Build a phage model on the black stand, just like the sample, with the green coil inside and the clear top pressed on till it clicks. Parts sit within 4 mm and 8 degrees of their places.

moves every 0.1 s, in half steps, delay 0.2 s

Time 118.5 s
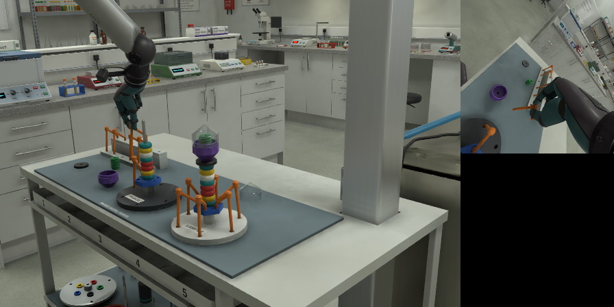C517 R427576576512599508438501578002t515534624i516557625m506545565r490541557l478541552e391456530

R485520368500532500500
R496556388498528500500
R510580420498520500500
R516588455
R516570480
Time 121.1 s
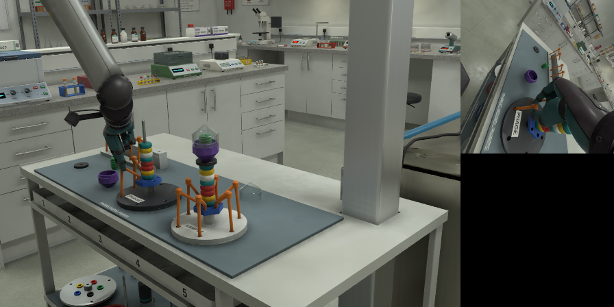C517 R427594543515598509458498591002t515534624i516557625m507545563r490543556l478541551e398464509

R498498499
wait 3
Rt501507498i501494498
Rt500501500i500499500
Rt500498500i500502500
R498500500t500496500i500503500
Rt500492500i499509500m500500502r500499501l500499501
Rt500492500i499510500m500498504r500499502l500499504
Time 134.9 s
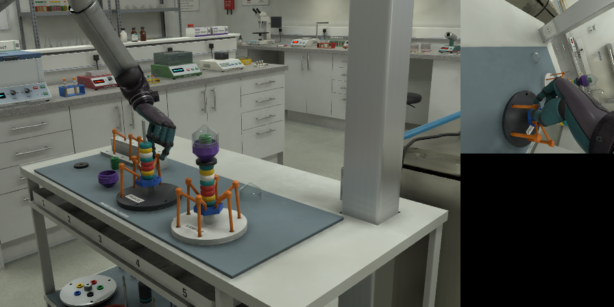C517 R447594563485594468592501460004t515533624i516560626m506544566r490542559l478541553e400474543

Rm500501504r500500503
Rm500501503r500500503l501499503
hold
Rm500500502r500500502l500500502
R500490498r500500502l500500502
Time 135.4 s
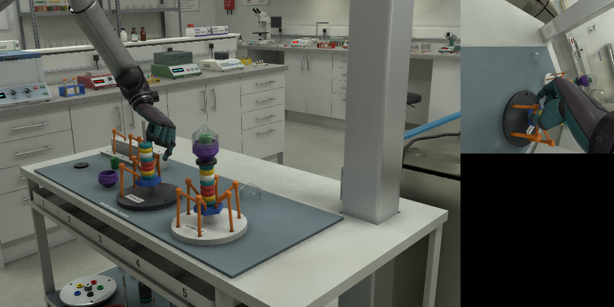C517 R447595563485594468592501460017t515525624i515569626m507545571r490542563l479539557e400474543

R500476498
R494454508503498497500m500499501r500499501
R486432526507496496500r500499501
R470432556517492492500m500499501
R455450589528486489500m500500502r500499501
R443474614536482487500
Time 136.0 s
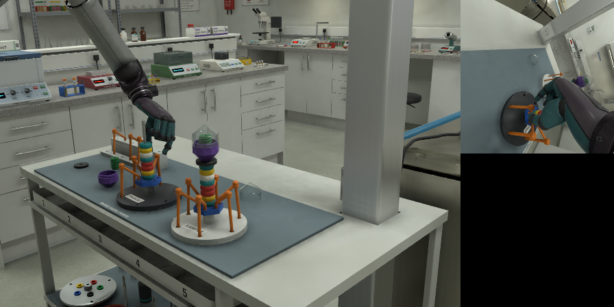C517 R447589564487594470592501461017t515525624i515569626m507544573r490541565l479539559e398470542

R434492629542480486500
R433500633544480487500
R433506633544480487500e485498530
R437508632545478489500
R439512632545478491500
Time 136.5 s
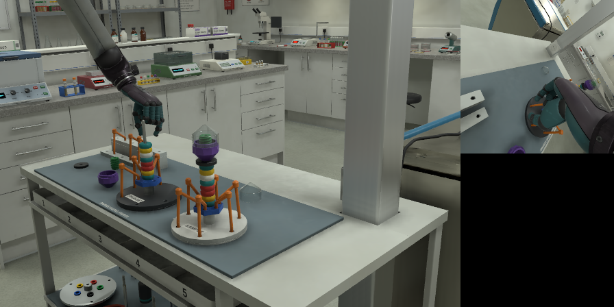C517 R437583586497600491596500472017t515525624i515569626m507544575r490540566l479539559e391462545

R448520617541480492500
R458534590534486494500
R472536556522490497500
R484526528
hold
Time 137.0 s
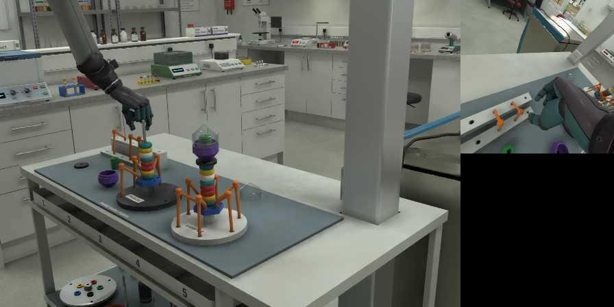C517 R427587612503598519599500485017t515525624i515569626m507544575r490540566l479539559e390465552

hold
hold
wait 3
R501498496
hold
hold
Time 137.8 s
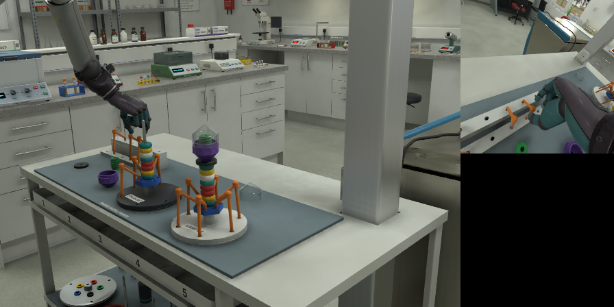C517 R425590616503597524599500487017t515525624i515569626m507544575r490540566l479539559e391468554

R501512496t500503499i500497499m500500499
R503524495t501508498i501492498m500500498r500500498l500501499
R503532495t500502500i500498500m499500500r500500499l500501500
R501530496t500504500i500496500m500500499r500500499l500500499
R499520496t500507499i500493499m500500497r500500497l500500497
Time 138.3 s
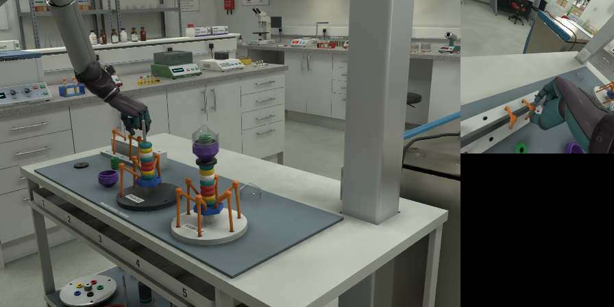C517 R425592615503597524599500487009t516529623i516564624m507544573r490540565l479539559e391469554

Rt499498501i499502501m500500501r500500501l500499501
Ri499505501l500500502
Rt499494501m500500502
Rm500500501
Rt500499500
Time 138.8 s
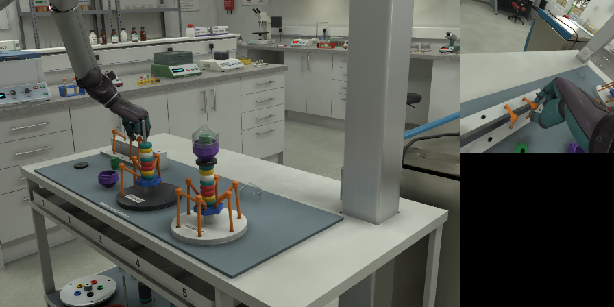C517 R425596615503597524599500487011t515528624i515566626m506544574r490540566l478539559e393472556

Rt500507500i500495500
Rt501506500
Rt501506500i501494500
Rt500505500i501494500
Rt500504500i501494500
Rt500502499i500497499
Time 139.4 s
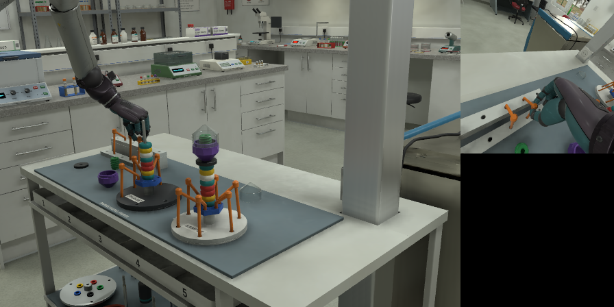C517 R425596615503597524599500487004t515533625i516561626m506544575r490540566l478539560e393472556

Rt501507497i501493497m500500498r500500498l501500499
Rt501511496i502490496m500500497r500500497l501500497
Rt501512496i502490496m500500497r500500497
Ri502489496m500500497r500500497l501500497
R500490498m500500497r500500497
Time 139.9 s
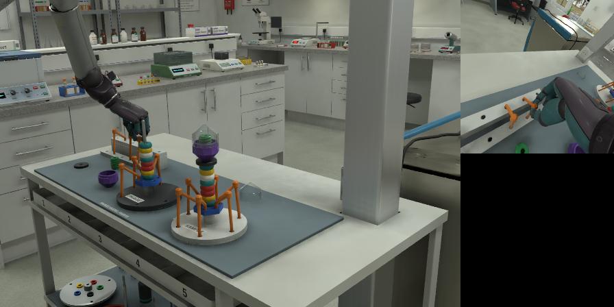C517 R425596615503597524599500487002t515534624i516558625m506544572r490540564l479539558e393472556

R500476498m500500497r500500497l500500498
R505454495t501509497i501491497m500500497r500500497l500500498
R510432489500496500500t500506499i500495499m500500497l500500498
R530428472500484500500t501504499i500496499m500500497r500501499l500501498
R558442449500466502500i500495499r499502500l500501499
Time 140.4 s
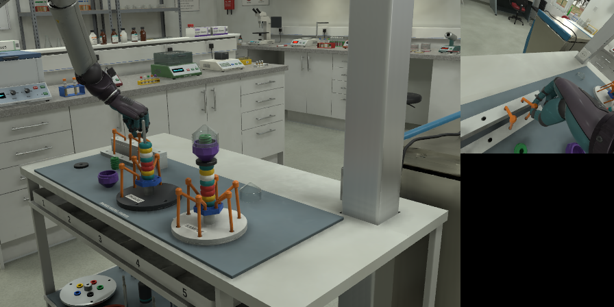C517 R426592615503597524599500487002t515535624i516559625m507544568r491540559l479539554e392470555

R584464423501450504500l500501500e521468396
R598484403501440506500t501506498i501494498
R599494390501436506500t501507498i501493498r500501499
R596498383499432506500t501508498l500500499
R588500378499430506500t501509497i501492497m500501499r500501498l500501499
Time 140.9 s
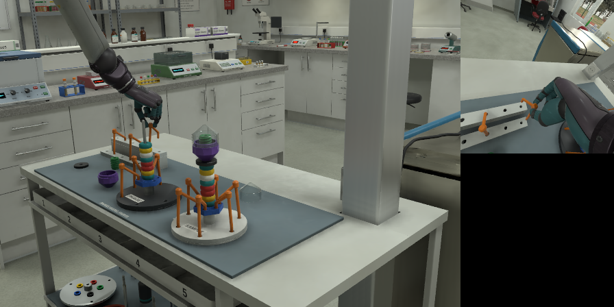C517 R439583604495597524599502514002t515534624i516559625m507544565r490542559l479541553e392461540

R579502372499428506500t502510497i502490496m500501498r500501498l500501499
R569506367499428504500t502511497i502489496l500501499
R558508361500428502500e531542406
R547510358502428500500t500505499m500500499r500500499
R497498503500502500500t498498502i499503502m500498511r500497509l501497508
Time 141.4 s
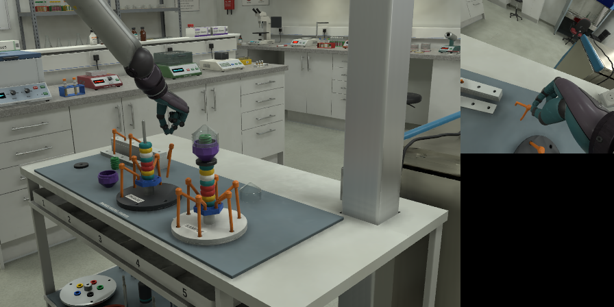C517 R455583580481597517581506558000t516541622i517552623m507545563r490543557l478542551e398464521

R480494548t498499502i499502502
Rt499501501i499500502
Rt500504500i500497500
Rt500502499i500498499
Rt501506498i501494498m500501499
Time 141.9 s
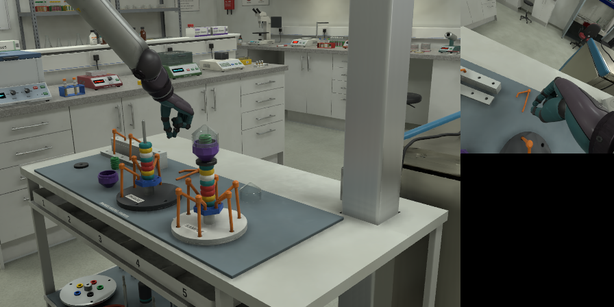C517 R456584577480597516578506562000t515540624i516554626m507543574r490540565l479539559e399465517

R501504506497492497500t501503499i501497499
R505512513494478493500t500494500i499506500
R509522520489462488500t500485500i499513500m500500501
R512530526486448483500t500485500i499514500
R515532527485440479500i499510500
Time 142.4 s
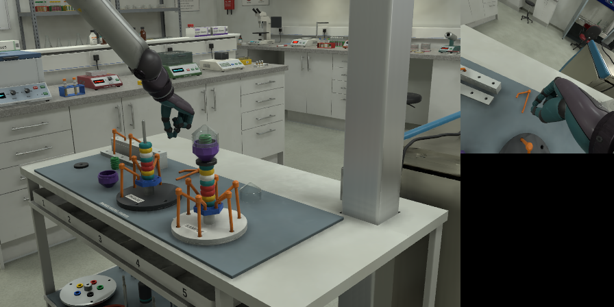C517 R456585578481597513575506566000t515539624i516556625m507544573r490540566l479539559e399466519

R517534529486436477500
R517534527490434474500t500498500
R517536527492434473500
R516536525493434471500
R516536525496434472500
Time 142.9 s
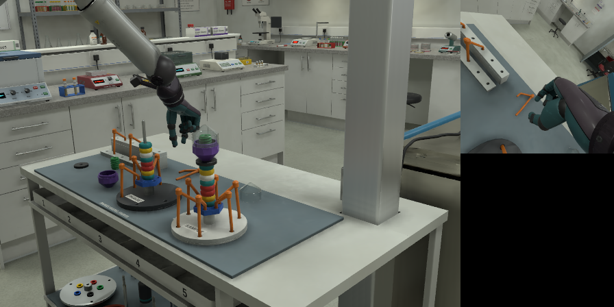C517 R460591583494600498543504590016t515525624i515569625m507544574r490540566l479539559e404474523

R516534525497434472500
R516536525501434471500
R516536523503434470500
R516538523506434472500
R516538523508434471500
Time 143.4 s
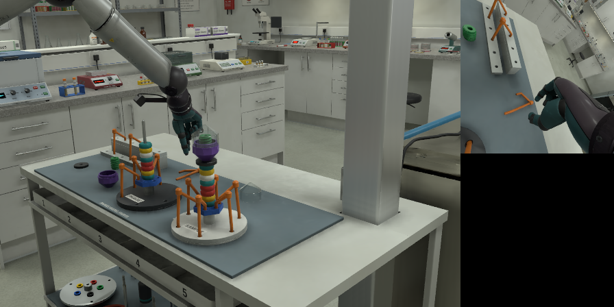C517 R465599589514599498499503600016t515525624i515569625m507544574r490540566l479539559e409486522

R518538523510434473500
R518538523514434474500
R520538522515434476500
R517536519516442480500
R513532513514452482500
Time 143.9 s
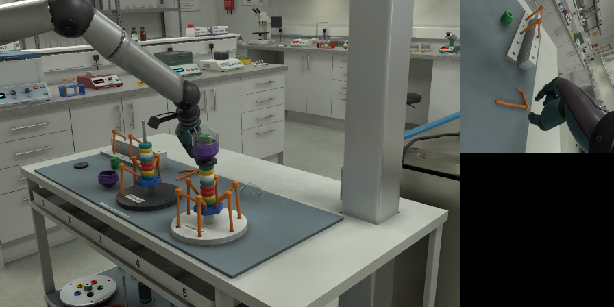C517 R469606594530594514455501590016t515525624i515569625m507544574r490540566l479539559e413502519

R508522506510468489500
R503510503506482492500
R498502500
hold
hold
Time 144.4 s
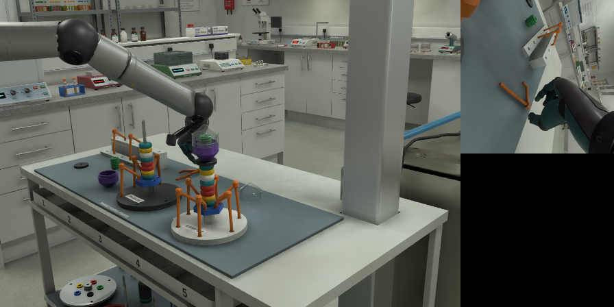C517 R472611597533590530433500574016t515525624i515569625m507544574r490540566l479539559e413517522

R498498500500500500500
hold
hold
hold
hold
hold
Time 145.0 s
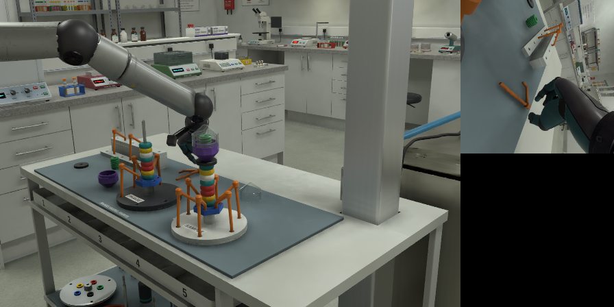C517 R472611597533589530433500574016t515525624i515569625m507544574r490540566l479539559e413517522

R496498501
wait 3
R496512501t500502500i500498500
R496524501500498500500t500504499i500496499
R497530503t500500501i500499500
R498528500t500503499i500496499m500500499
Rt501507499i501493499m500500497r500501498l500501498
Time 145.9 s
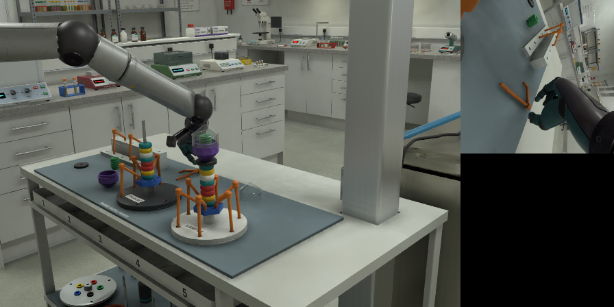C517 R471613597533589530433500574013t515527624i515567625m507544574r490540566l479539559e413518522

Rt500500501i500501500m499500500r500500501l500500501
Rt500497501r500500501l500500501
Ri499504501m500500502
R500500500t500496500
hold
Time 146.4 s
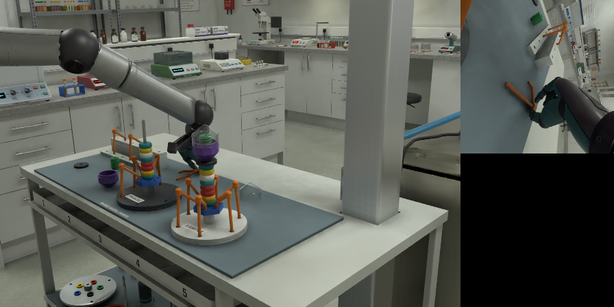C517 R471616598533589530432500573010t515530624i516565625m506544574r490540566l479539560e413522524

hold
hold
Rt500504500i500495500
hold
Rt500505500i501494500
R498500499t500504500i501493499
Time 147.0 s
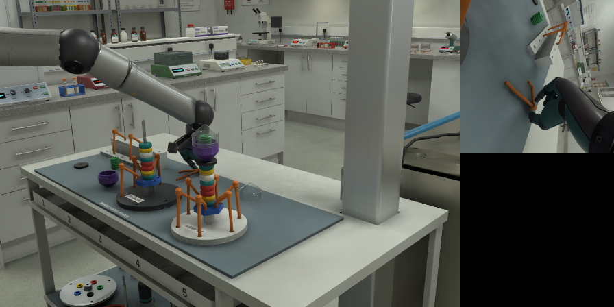C517 R471616598533589530432500573013t515527624i515566626m507544574r490540566l478539560e413522524

Rt500503500i501493499
Rt500504500i501493499
Rt500504500i501494500
R499498496t500499500i501493500
Rt500502499i501495498
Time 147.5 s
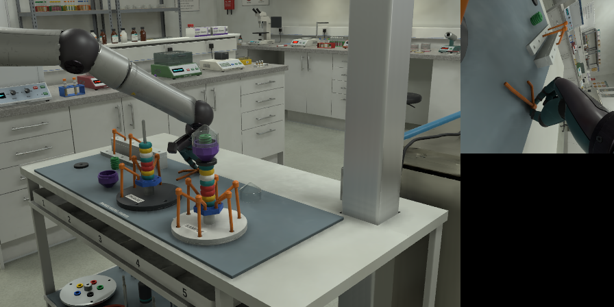C517 R471616598533589530432500573004t515533624i515561626m507544574r490540566l478539560e413522524

Rt501507498i502491496m500500498r500500498l501500498
R499490496t501513496i502489495m500500497r500500497
R497476497t501511497i501492497m500500497r500500497l501500497
R501466494500514498500t501506498i501496498m500500497r500500497
R509468488500534498500t501505499i501497499m500500497r500500497l500500498
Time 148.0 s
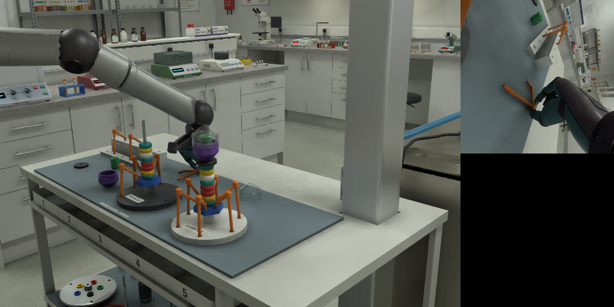C517 R471616597533589530432500574002t515534624i516557625m507544573r490540564l479539558e413522523

R518478479495552497500i501496499m500500497l500500498
R523490476493564496500i500495499m500500497r500501498l500501498
R525496474488570495500
R520500473486572493500
R518498471485574495500t501506498i501494498r500501499
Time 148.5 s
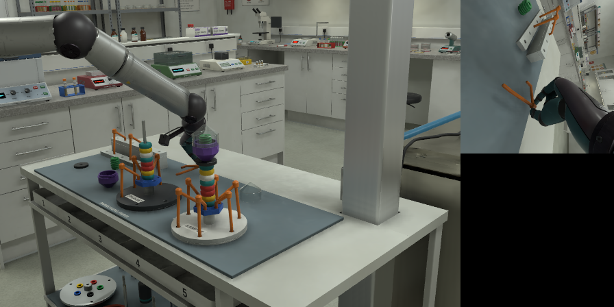C517 R474612595540589520450502587002t515535624i516559626m507544568r490540560l479540555e414512518

R513500470485574495500t501507498i501493498m500500499l500501499
R512500471489574498500t501508497i501492497m500500498r500501498l500501498
R507500470493574497500t501509497i502491497m500500497
R503498469500574498500t501510497i502490497r499501498l500501498
R496498466505574497500t501511497m500501498
